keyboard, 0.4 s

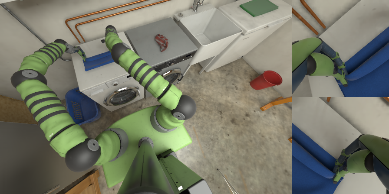R -324 727 770, 3 100 -7, -60 7 80, 2, tips 14 28 146, 23 45 144, 6 45 144. L -574 727 660, 4 100 -8, 20 -8 -98, 3, tips 14 -28 146, 22 -45 144, 6 -46 144. Camera 761, 0 93 36, 100 0 0

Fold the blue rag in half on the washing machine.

R> z20 thumb -1 -23 1 index 3 25 5 middle 1 19 3 L> z19 thumb -1 21 1 index 3 -24 4 middle 1 -20 1
